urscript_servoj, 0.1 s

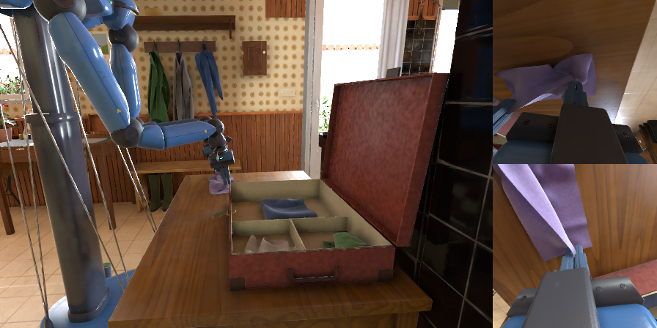R joints -35 14 80 -3 -83 -54, 481 53 49, 18 7 -98, 98 -1 18, 6. L joints 8 -7 103 9 -86 154, 436 228 47, 21 -13 -97, 33 94 -6, 2. Torso joints 705. Base. Camera 505 -1019 388, 5 97 -24, 100 -6 -2
servoj([-0.6139, 0.2377, 1.3976, -0.0496, -1.4479, -0.9495]) # right
rq_move(239) # right
servoj([0.1344, -0.1209, 1.8050, 0.1593, -1.4947, 2.6791]) # left
rq_move(250) # left
set_torso([0.705])
set_base([0.000, 0.000, 0.0000])

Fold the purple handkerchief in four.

servoj([-0.6032, 0.2615, 1.3595, -0.0345, -1.4585, -0.9600]) # right
rq_move(254) # right
servoj([0.1326, -0.1045, 1.7863, 0.1533, -1.5096, 2.6827]) # left
rq_move(239) # left
set_base([0.000, 0.000, -0.0002])
